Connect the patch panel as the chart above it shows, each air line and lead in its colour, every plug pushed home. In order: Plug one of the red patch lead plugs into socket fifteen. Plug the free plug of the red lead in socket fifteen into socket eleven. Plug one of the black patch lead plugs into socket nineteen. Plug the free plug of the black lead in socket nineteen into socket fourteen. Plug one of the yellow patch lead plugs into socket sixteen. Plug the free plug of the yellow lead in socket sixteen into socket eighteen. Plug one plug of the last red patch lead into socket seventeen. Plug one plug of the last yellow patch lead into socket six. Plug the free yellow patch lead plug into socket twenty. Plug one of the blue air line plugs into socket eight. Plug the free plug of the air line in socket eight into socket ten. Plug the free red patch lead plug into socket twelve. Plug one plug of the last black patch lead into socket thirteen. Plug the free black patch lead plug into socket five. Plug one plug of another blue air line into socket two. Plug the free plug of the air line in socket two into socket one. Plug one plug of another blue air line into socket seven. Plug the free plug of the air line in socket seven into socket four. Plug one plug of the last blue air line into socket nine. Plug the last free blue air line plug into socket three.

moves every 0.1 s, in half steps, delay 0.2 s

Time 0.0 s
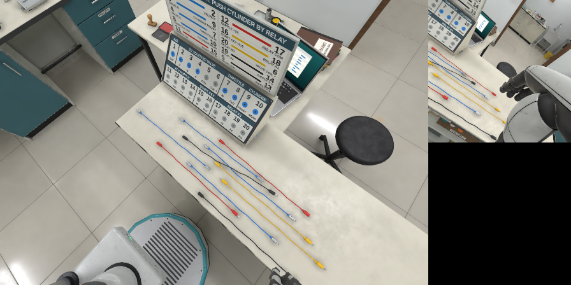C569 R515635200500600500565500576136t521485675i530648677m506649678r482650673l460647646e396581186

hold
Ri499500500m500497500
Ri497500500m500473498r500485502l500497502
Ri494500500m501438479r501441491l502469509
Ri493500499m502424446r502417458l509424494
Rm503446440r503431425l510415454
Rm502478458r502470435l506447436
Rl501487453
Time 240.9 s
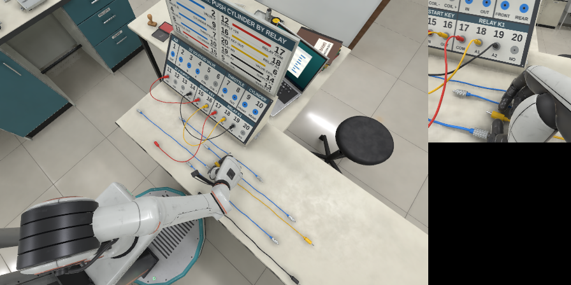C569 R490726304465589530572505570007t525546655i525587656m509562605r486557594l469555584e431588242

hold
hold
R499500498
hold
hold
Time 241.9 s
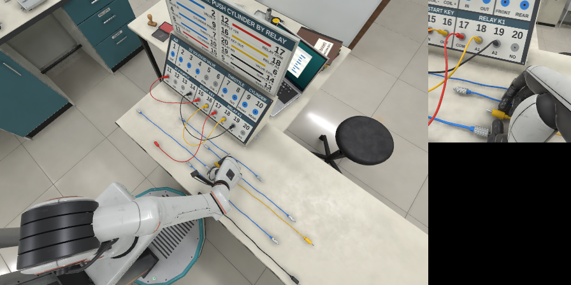C569 R490727303465589529572505570007t525546655i525587656m509562605r486557594l469555584e431588242

Rt500505498i501495498m500500497r500500498l501500498
Rt500498501i500501501m500500502r500500502l500500501
hold
Rl500500502
hold
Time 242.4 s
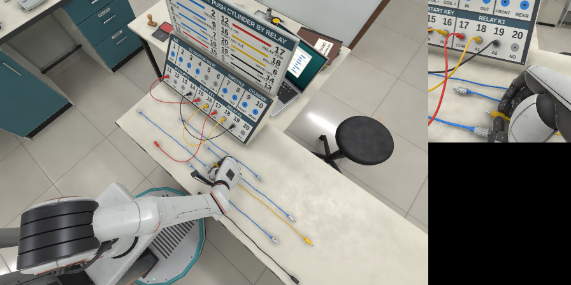C569 R490727303465589529572505570002t525550654i526584656m509561604r486557593l470555583e431588242

hold
R497500499
hold
R500502500
R500502500
hold
R497500499
hold
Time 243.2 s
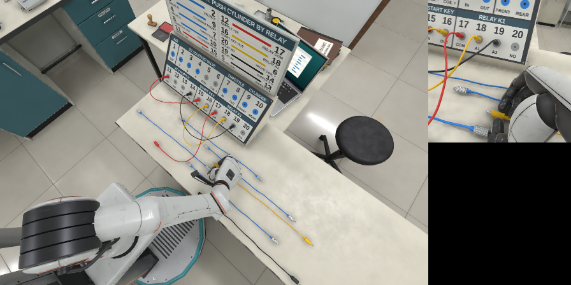C569 R490727303465589529571505570005t525548654i526586656m509562606r486557594l470555585e432588242

hold
hold
Rt500505500i500497500
Rt500506500i500496500
Ri500496500
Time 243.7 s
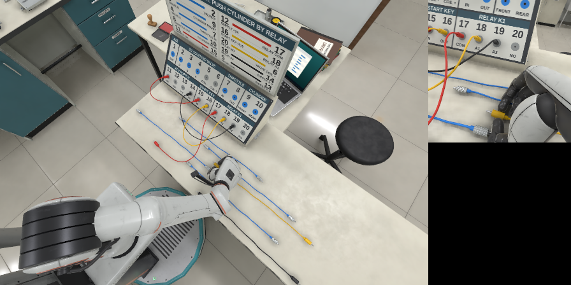C569 R489727303465589529571505570004t525548654i526586656m509562606r486557594l470555585e432588242

Rt500499500i500499500
Rt500500499i500498499m500500499r500500499l500500499
R500502500t500503498i500496498m500500496r500500496l500501497
Rt501506498i501494498m500499495l501501496
Ri501495498m500500495r500500496l501501496
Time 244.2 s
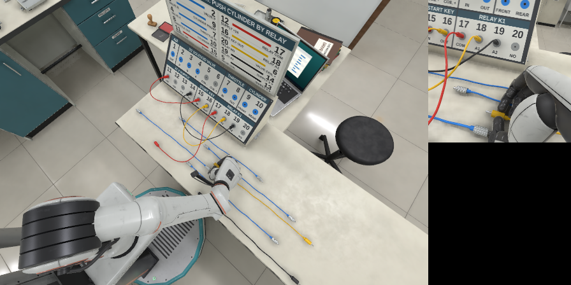C569 R489728303465589529572505570000t525551654i526583656m509562605r486557594l470556584e432588242

Rm500500495r500500496l501501496
R497500499t500505498m500500495r500500496
Rm500500496r500501496l500501497
Rm500500496r500501496l500501497
Ri501495498m500500496r500501496l500501497
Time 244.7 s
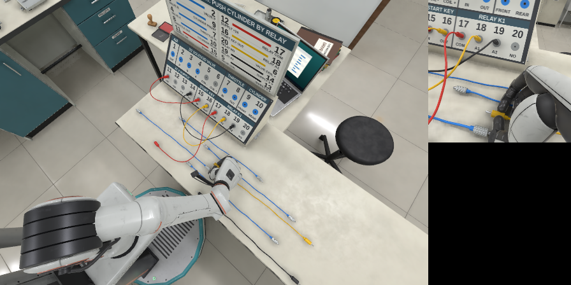C569 R489728303465589529572505570000t525553654i526581656m509561597r486557587l470557578e432588242

Rm500500496r499501496l500501497
hold
Rm500502498r499501497l500501498
hold
Rm500502498r500502498
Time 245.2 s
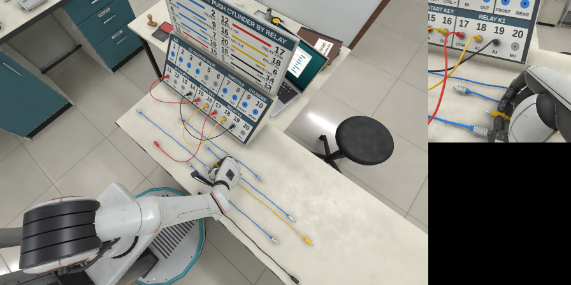C569 R489728303465589529572505570000t525553654i526581656m509561591r486559582l469559574e432588242

hold
R500498500t501507497i501493497m500501500r500502500
R498494501t502512494i502488494m500500501r500501501l501499501
R498490501t501511495i501489495r500501500
R499484498t501507497i501494497m500500499l500500499
R499480498t501506498i501495498
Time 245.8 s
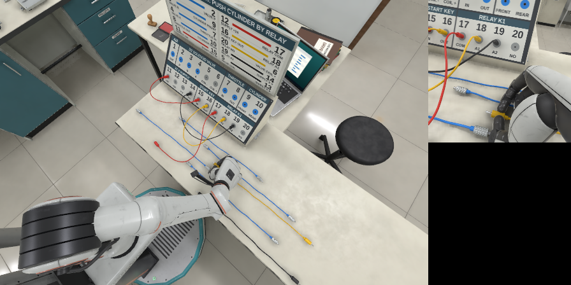C569 R489727303465589529572505570000t525553654i526580656m509564590r486561580l469559573e431588242

R499480498
R500482500
hold
hold
hold
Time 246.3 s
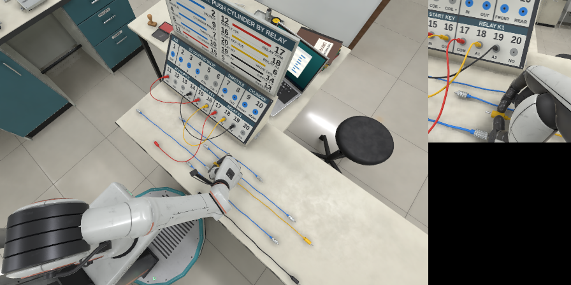C569 R490722303465589529572505570000t525553654i526581656m509564589r486561580l468559572e428586241

R492488501496500501500
R486476503492502501500
R484466504489506500500t501507497i501494497
R482464503487506501500t501508496i501492496
R480462503488504502500t501510495i502491495
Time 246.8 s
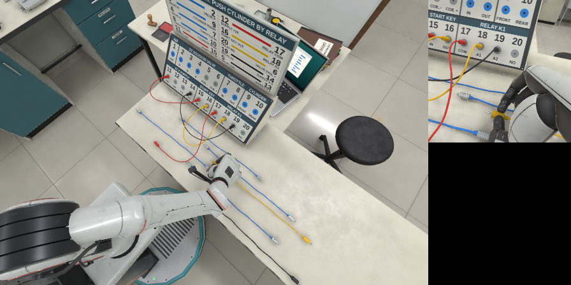C569 R487718303465590525573509568000t525553654i526581656m509564589r486561580l468559572e422584240

R481462505488504502500t501511495i502490495
R482464505487506501500t501512494i502488494
R482466503487506501500t502514493i502487493
R479466506488504502500
R479466508490504502500
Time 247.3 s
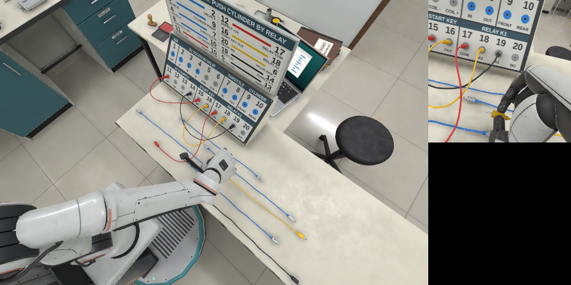C569 R482709304465592517577517561000t524553654i526580656m509564589r486561580l468559572e408580238

R478466510491506499500
R476468511491508499500
R475466512491508499500
R475466512491506499500
R475466512491508499500
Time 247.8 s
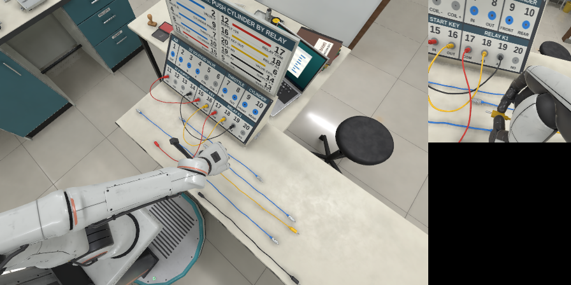C569 R477701306466593512581522555000t524553654i526581656m509564589r486561580l468559572e400579235

R473466515491508499500
R472464517493508498500
R470464518493508498500
R470464518493510498500
R469464520493510498500
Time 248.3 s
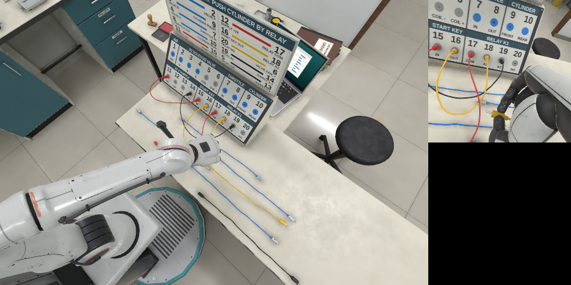C569 R470691310469595508585524546000t524553654i526581656m509564589r486561580l468559572e390578230

R467462521492512497500
R468462523492512497500
R468460527492512495500
R468460529492514495500
R470458533493516492500
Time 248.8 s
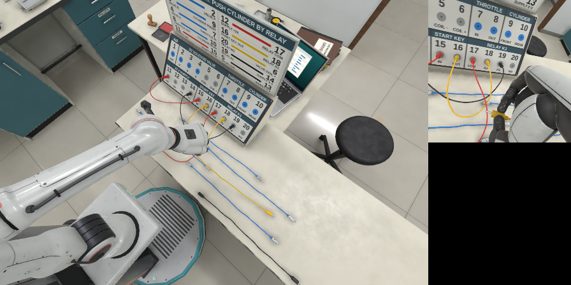C569 R462681316474596504591523535000t524553654i526581656m509564589r486561580l468559572e385579224

R469460536492516490500
R471462541491518488500
R474466544492518486500
R479470545492518484500
R481474546492518484500
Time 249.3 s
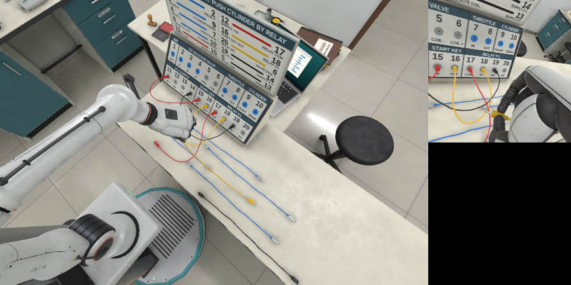C569 R454670327487599501598513515000t525554654i526581656m509564589r486561580l468559572e389579225

R488478546494518483500
R492482546494518483500
R498488544493516481500
R502490544492516479500
R507494547490516480500
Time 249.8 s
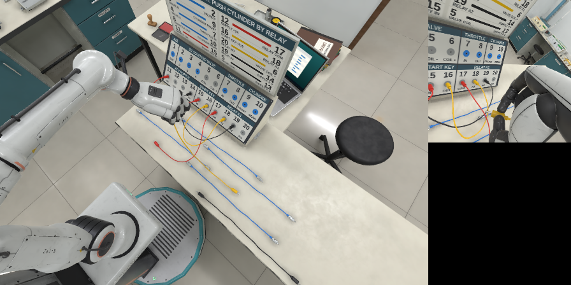C569 R452663340505600495600495497000t525554654i526581656m509564589r486561580l468559572e394579240

R514498548490514480500
R520504546490512480500
R525506544490512480500
R535512547488512479500
R542518548487510477500
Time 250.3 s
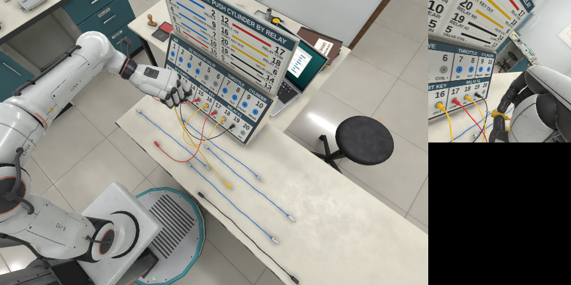C569 R456662351521597486596477486000t525554654i526580656m509564589r486561580l468559572e396582257

R543522546488510479500
R543526546488510481500
R544532543492508484500
R544538541493506488500
R542540537494506490500
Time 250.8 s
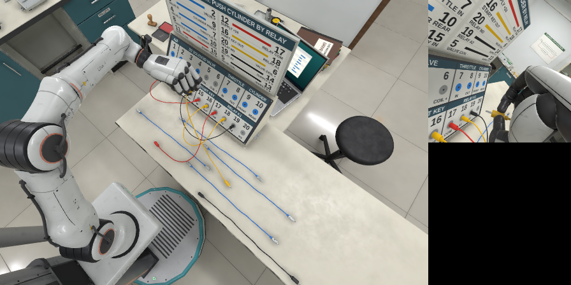C569 R469667365538588473587456479000t525554654i526580656m509564589r486561580l468559572e400597286

R542542537495506491500
R542542537496504495500
R539540534496504495500
R529532525
R519522516499500498500
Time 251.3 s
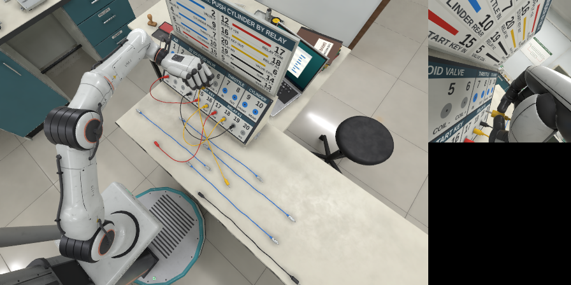C569 R481678376542584465583449477000t525554654i526580656m509564589r486561580l468559572e406615302

R508506505
Rt501512494i502488494
R501498497t501508497i502492497r499500499
Rt501506498i501494498
Ri501494497
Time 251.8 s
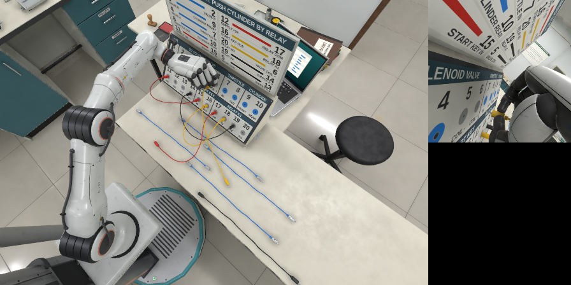C569 R484681378543583465582448477000t524553654i526580656m509564589r486561579l468559572e407620305

hold
hold
R500498496
hold
hold
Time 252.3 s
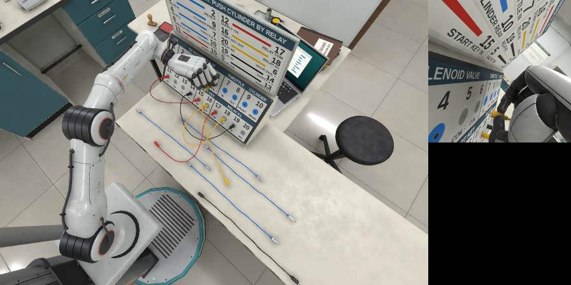C569 R484681378543583465582448477000t525553655i526581656m509564589r485561579l468559572e407620305

R501498497
hold
R502498499
R504500500499500498500
R508502503497502499500
R510502509496502500500
R510502509
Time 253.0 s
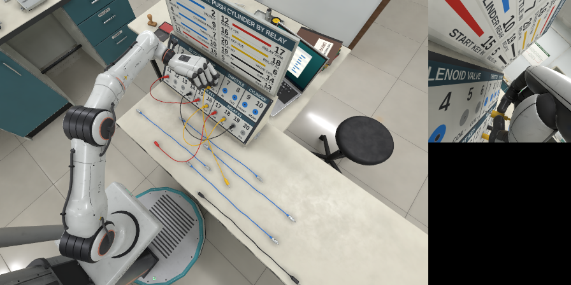C569 R485681379543583464582447477000t525553655i526581656m509564589r485561579l468559572e407622306

R508502503497500499500
R504498500
hold
R501498497
hold
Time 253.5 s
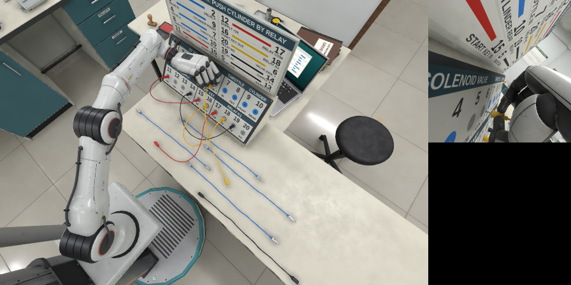C569 R486682381543582461582447478000t525553655i526581656m509564589r485561579l468559572e408626308

hold
Rt501509495i502491495m500500501l501500501
R501498497t501510495i502490495
R502500499t501511495
hold
R502500499
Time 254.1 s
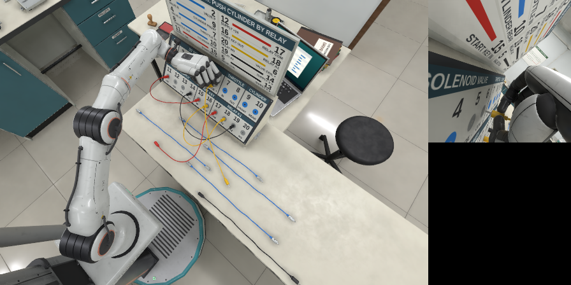C569 R486682381543582462581446478000t525553654i526580656m509564589r485561579l468559572e408626308

R502500499
R502502499
R502500499
R504500499
R504500499
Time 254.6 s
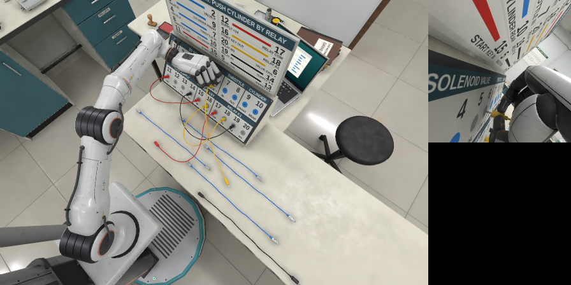C569 R487683382543582461581446478000t524554654i526580656m509564589r485561579l468559572e409628309

R502498499
hold
hold
hold
hold
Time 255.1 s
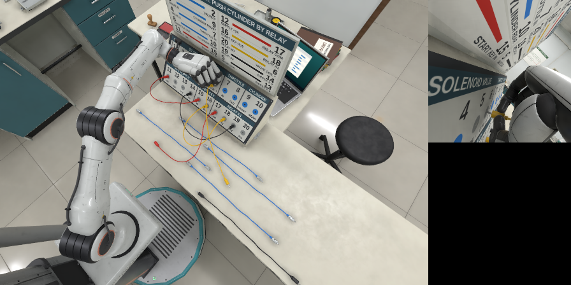C569 R487683382543582462581446478000t524554654i526581656m509564589r485561579l468559572e409629309

R500500500
hold
R500500500t502512495i502488494
R501500502t503514493i503486492
R503502501t503516492i503484491
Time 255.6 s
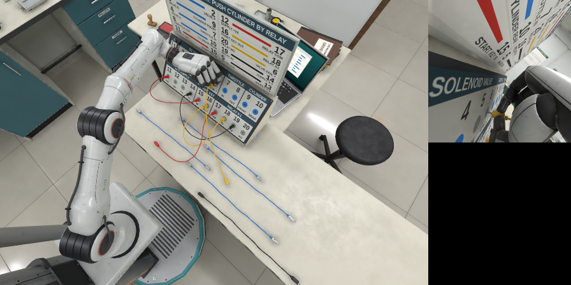C569 R487683382543582462581446478000t524554654i526581656m509564589r485561579l468559572e409629310

R503504501t504519490i504481489
R503502501t504521489i505480488
R503500501t504523488i505478486
R503502501
R504504500
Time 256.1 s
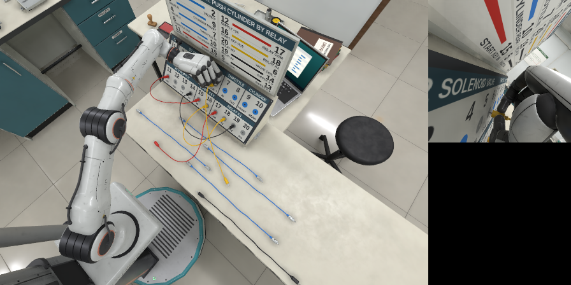C569 R488684383543582462581446478000t524554654i526581657m509564589r485561579l468559572e409631311

R504504500t504522487
R505504502
R505504502
R505506502
R507506502
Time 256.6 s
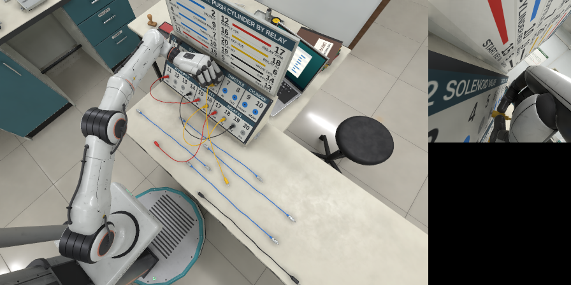C569 R488684384543582462581446477000t523555654i526581657m509564589r485561579l468559572e409632311

R507506502
R505506502
R504506500
R507508502
hold
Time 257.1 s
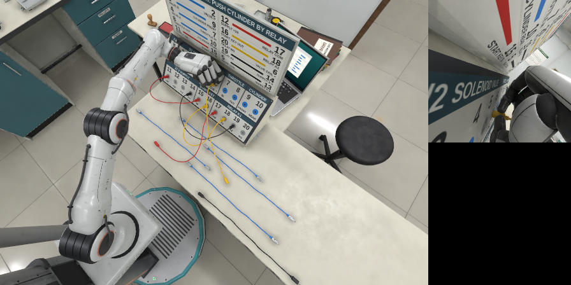C569 R488685384543582462581446477000t523555654i526581656m509564589r485561579l468559572e410634312

R507508502
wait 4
R506506500
R504504499
R503502497
R502500495
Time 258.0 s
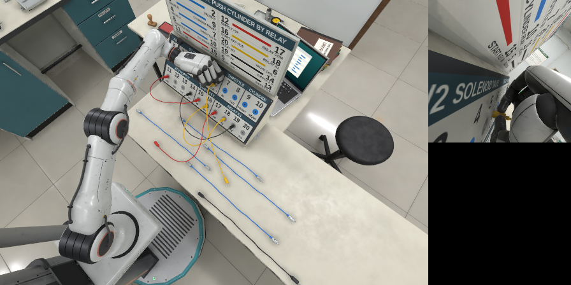C569 R489685385543582462581446477000t522555654i526581657m509564589r485561579l468559572e410634312

R502498493
R499498492
hold
hold
hold
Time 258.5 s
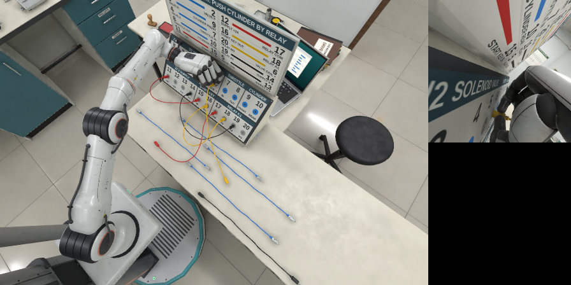C569 R488685384543582462581446478000t524554654i526581657m509564589r485561579l468559572e410632311

hold
hold
R500498496
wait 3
Rt502514493i503486492
Rt500502499i500497499l500500501
Rt500499500i500501500l500500501
Rt500498500i500502500l501500500
Rt500498500i500502500l501500500
Rt500498500i500502500
Rt500494500i499505500m500499505r500498503l501498503
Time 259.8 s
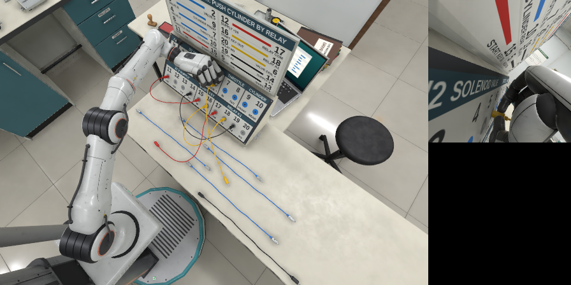C569 R488685384543582461581446478000t524552654i526583657m509564589r485561579l468559572e410632311

Rt500494500i499505500m500499508r500499505
Ri499503500m500500508r501497510l501497508
Rt500499500m500500508l501500505
Ri500499500m500500503r500501505l501499504
Rm500500503r500500503l501500502
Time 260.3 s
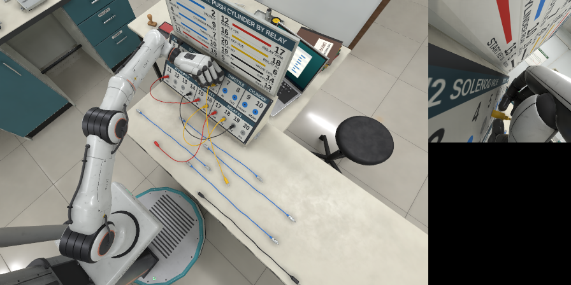C569 R488685384543582461581446478009t524546654i525588657m509563598r486558587l469556578e410632311

Rm500500503r500500503l500500502
Rl500500502
Rm499500503r500499502l500500502
R497490497m499499502
R487474499m500499502l501500502
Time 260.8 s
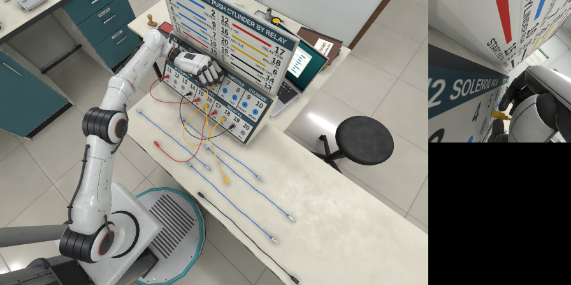C569 R488685384543582462581446478008t524546654i525588657m509563603r486558592l469556582e410632311

R475458497l501499501
R467444491502502499500
R467442481504508500500
R474456461509516501500
R487470445511522502500
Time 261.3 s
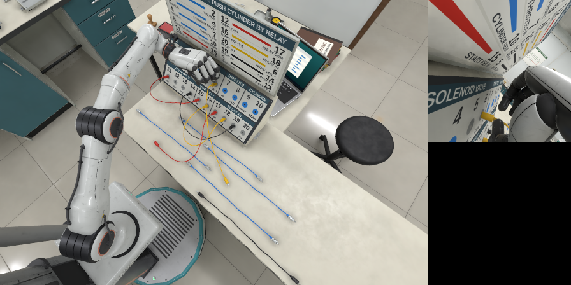C569 R482675383543582462581446476007t524546654i525588657m509562605r486557594l470555584e406626309

R494478440514526503500
R499484441514526503500
R500488440512526504500
R503488441512526504500
R504490443514526503500
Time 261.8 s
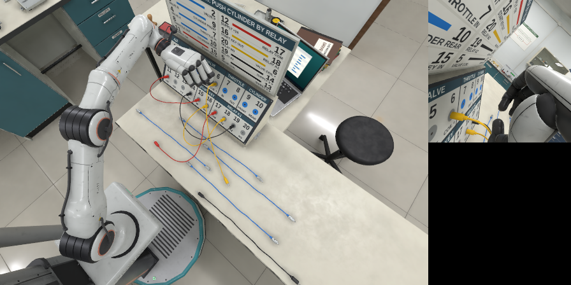C569 R479669370535587466575452454007t524546654i525588657m509562605r486557594l470555584e407615302

R504494443511526502500
R506496442511528502500
R506500444511528500500
R507500446511528500500
R508502448508528499500
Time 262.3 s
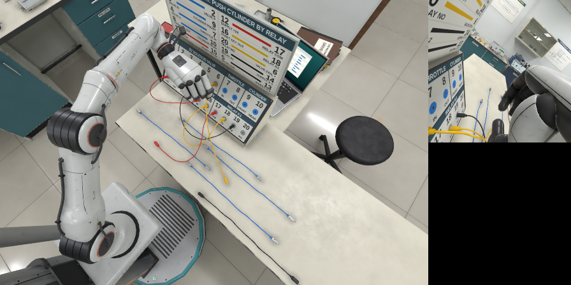C569 R479667357526592470563460433007t524546654i525588657m509562605r486557594l470555584e410609296

R510504447508528499500
R510508449507528497500
R511508451507528497500
R511510451507528497500
R512510453507528497500
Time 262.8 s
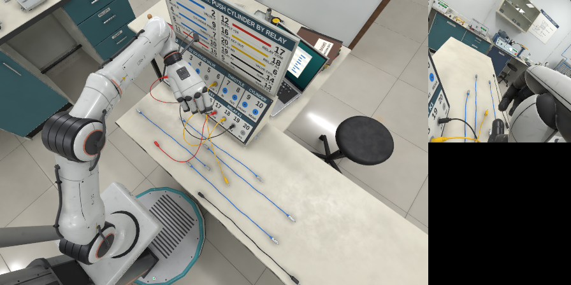C569 R481668343521594473541467415007t524546654i525588657m509562605r486557594l470555584e414603289

R512510454507528495500
R513512456505528496500
R511512457505526496500
R512512454505528496500
R511512457505528496500
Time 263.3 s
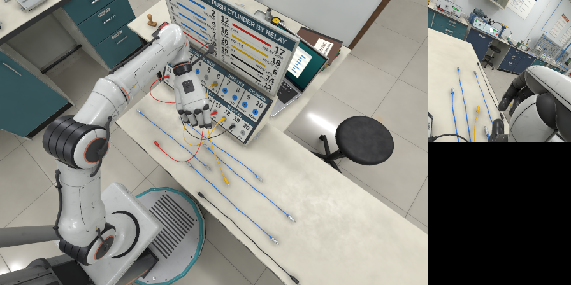C569 R484672331518595475516472405007t524546654i525588657m509562605r486557594l470555584e418602285

R514514458505528496500
R512514459505526496500
R514514458506526493500
R514514458504526494500
R512516459505528496500
